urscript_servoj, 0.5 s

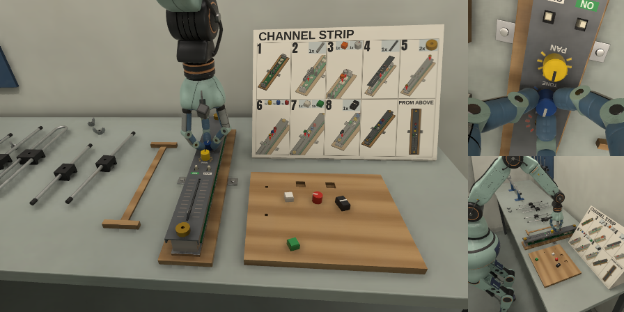R joints -7 32 101 -1 40 -81, 488 58 62, 0 0 -100, 2 100 0, 14, tips 0 -16 147, 14 8 146, -12 7 146. Torso joints 280. Base. Camera -8 -226 404, 76 34 -56, 38 -92 -5
servoj([-0.1142, 0.5579, 1.7633, -0.0255, 0.6928, -1.4184])
rq_move(230)
set_thumb([0.000, -0.016, 0.147])
set_index([0.014, 0.008, 0.146])
set_middle([-0.012, 0.007, 0.146])
set_torso([0.280])
set_base([0.000, 0.000, 0.0000])

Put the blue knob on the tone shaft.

servoj([-0.1163, 0.5460, 1.7611, -0.0258, 0.7070, -1.4394])
rq_move(231)
set_thumb([0.000, 0.009, 0.133])
set_index([-0.014, -0.009, 0.125])
set_middle([0.015, -0.009, 0.126])
